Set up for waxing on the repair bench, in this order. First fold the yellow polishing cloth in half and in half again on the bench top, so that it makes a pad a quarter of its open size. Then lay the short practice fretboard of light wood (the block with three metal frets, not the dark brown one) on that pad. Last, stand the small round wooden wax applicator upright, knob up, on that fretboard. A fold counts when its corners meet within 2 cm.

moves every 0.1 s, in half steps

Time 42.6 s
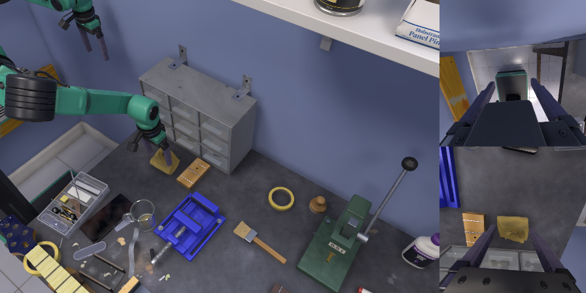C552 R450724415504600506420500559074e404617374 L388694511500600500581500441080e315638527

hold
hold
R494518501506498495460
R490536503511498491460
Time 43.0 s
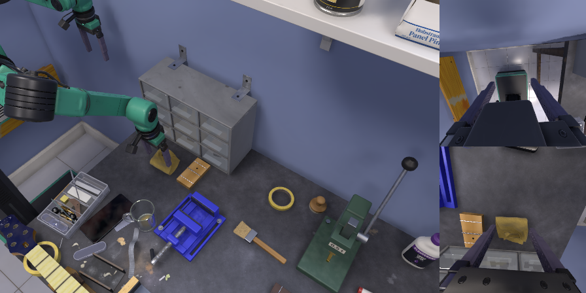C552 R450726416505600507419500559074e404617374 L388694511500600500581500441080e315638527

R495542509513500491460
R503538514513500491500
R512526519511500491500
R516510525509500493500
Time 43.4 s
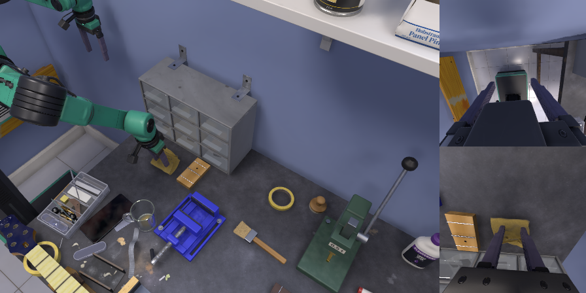C552 R451734419512598517419500559034e407620374 L388694511500600500581500441080e315638527

R519502526507500493490
R521498526507500493500
R520498524506500495500
R520498522506500495522
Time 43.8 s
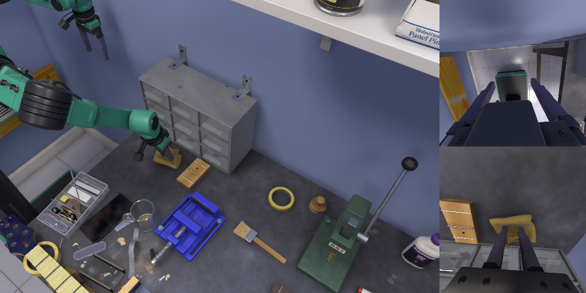C552 R455734424515597521419500559024e409623374 L388694511500600500581500441080e315638527

R518494520
R515484515504500498532
R500464498498500500500
R484450479490500505513
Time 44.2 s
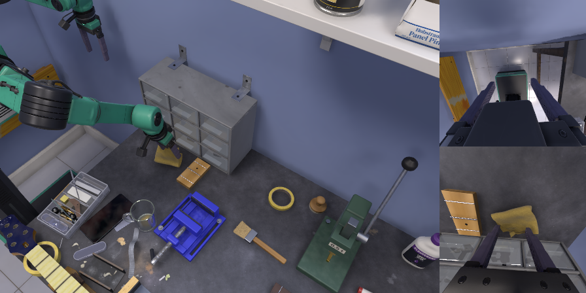C552 R458730426516597521419500559068e408623374 L388694511500600500581500441080e315638527

R475454464485500509500
R470470459483500514505
R475482466485500513500
R482488476489500509500
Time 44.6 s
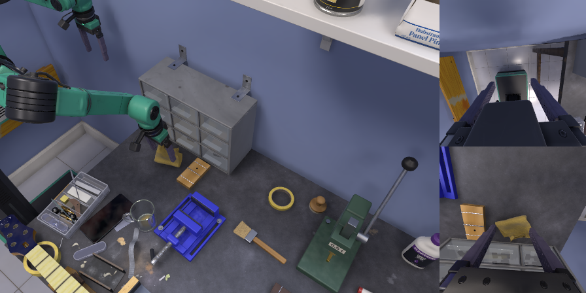C552 R453724419508599511419500559074e404618374 L388694511500600500581500441080e315638527

R489494487492500505500
hold
hold
hold
R502502520506500495474
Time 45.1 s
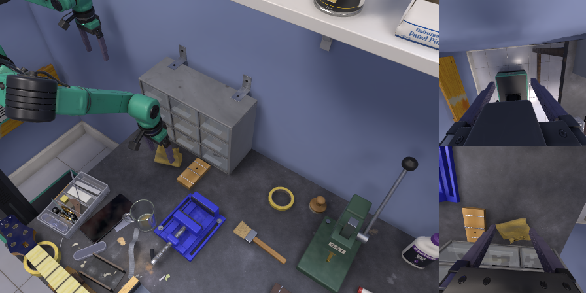C552 R452723418506599508419500559074e404617374 L388694511500600500581500441080e315638527

R508508541513500491460
R514516563519500486460
R515522571521500484460
R511532553517500488460
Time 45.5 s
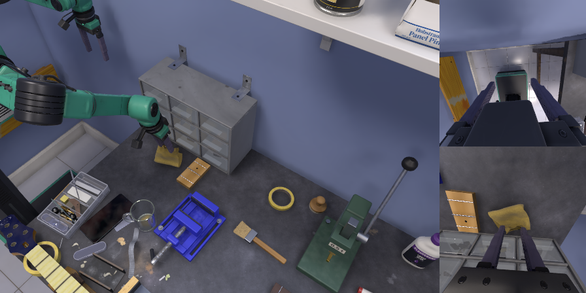C552 R455727429515597520419500559034e408621375 L388694511500600500581500441080e315638527

R504538524510500495466
R506534501
R507524487500500500500
R510510481496500500500
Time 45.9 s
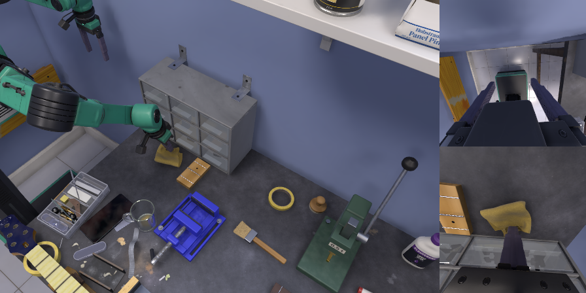C552 R457734431516596523419499559000e411626376 L388694511500600500581500441080e315638527

R510502479496500502500
R510498477496500502500
R512498475496500502500
R512498475496500502500
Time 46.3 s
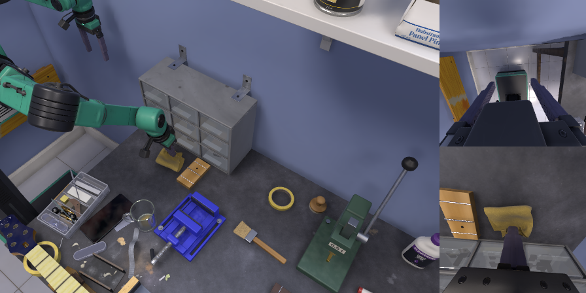C552 R460735427514597520419499559000e411626376 L388694511500600500581500441080e315638527

R510492475494500503512
R502472476492500503500
R492452477492500505540
R470450475491500507540
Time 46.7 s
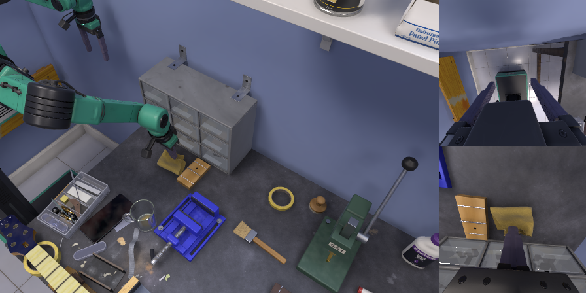C552 R461730421512598516419500559000e409623375 L388694511500600500581500441080e315638527

R451460474489500509540
R454472478489500509540
R466484485493500507534
R481492492
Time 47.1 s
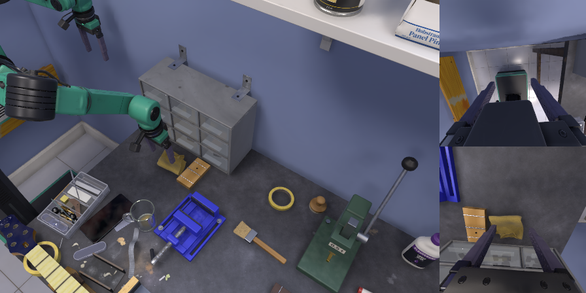C552 R452724417507599509419500559074e404616374 L388694511500600500581500441080e315638527

R492496497498500502500
hold
hold
R504500502504488498495
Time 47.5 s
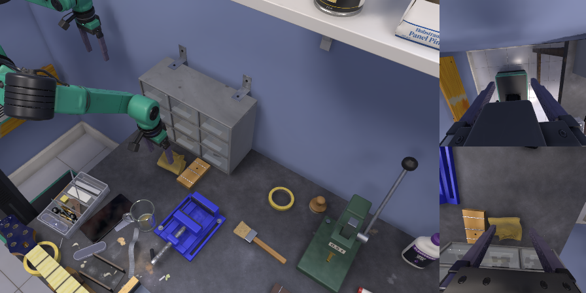C552 R452723417506599509419499559074e404616374 L388694511500600500581500441080e315638527

R513502505508476497485
R521504508514466497500
R525504510518458496474
R527504512520454494500
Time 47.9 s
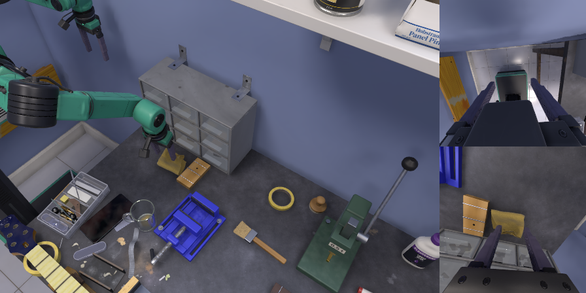C552 R456725418504598519408497538048e405620372 L388694511500600500581500441080e315638527

R529504513520450494490
R529504511520448494500
R527508512520450494492
R525518514518454494500
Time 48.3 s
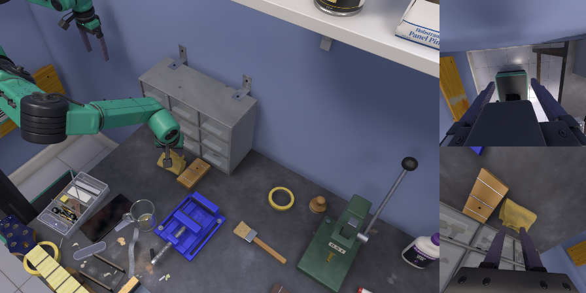C552 R463726421498594534400497502030e408630370 L388694511500600500581500441080e315638527

R522526516516462495500
R513530513510478497500
R505528508
R500520504500498498500
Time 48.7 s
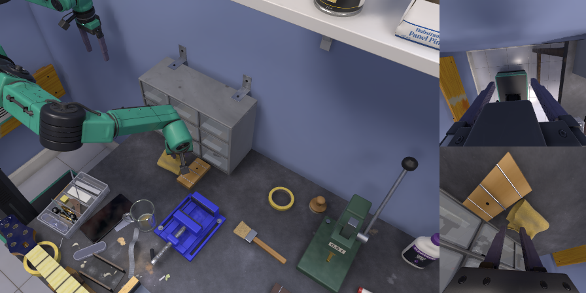C552 R466733424493591540401499484030e413638373 L388694511500600500581500441080e315638527

R500512502
R500506502
hold
hold
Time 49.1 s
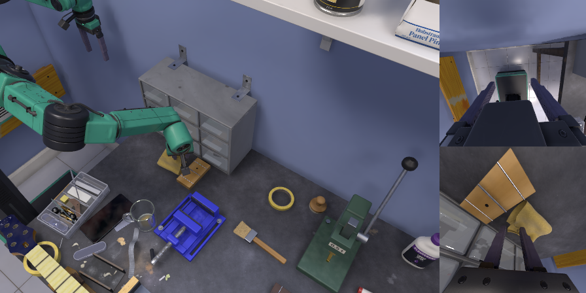C552 R467735424493591540401500484030e414639374 L388694511500600500581500441080e315638527

hold
R496496498500500500470
hold
R498498500
hold
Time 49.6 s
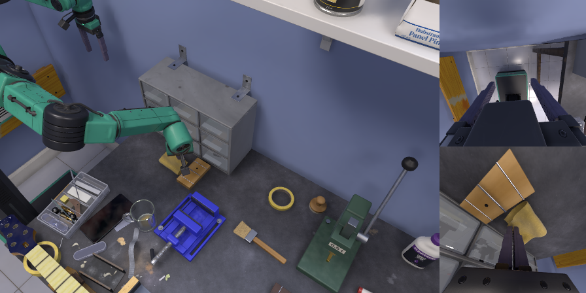C552 R466734424493591540401500484002e413639374 L388694511500600500581500441080e315638527

hold
hold
R498496498
R498492496500502498500
R499488490
